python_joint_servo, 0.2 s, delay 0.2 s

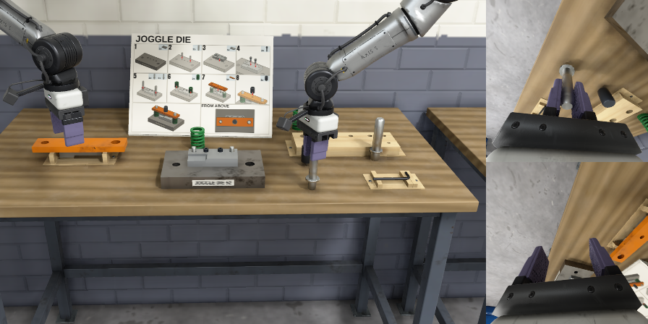R joints -49 46 -23 126 9 -64 120, 54 -302 175, -1 0 -100, -96 -26 1, 70. L joints 46 41 -134 108 15 -52 -151, 153 240 98, 0 0 -100, -99 -10 0, 20. Torso joints 711. Base. Camera 1181 -300 636, -85 30 -44, 32 95 2
right.servo_j([-0.854, 0.805, -0.396, 2.195, 0.165, -1.115, 2.099])
right.gripper.move(0.070)
left.servo_j([0.802, 0.709, -2.339, 1.893, 0.260, -0.910, -2.630])
left.gripper.move(0.020)
torso.move(0.711)
base.move(0.000, 0.000, 0.000)

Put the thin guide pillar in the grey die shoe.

right.servo_j([-0.852, 0.804, -0.398, 2.194, 0.164, -1.116, 2.099])
left.servo_j([0.824, 0.729, -2.345, 1.940, 0.265, -0.931, -2.635])
left.gripper.move(0.000)
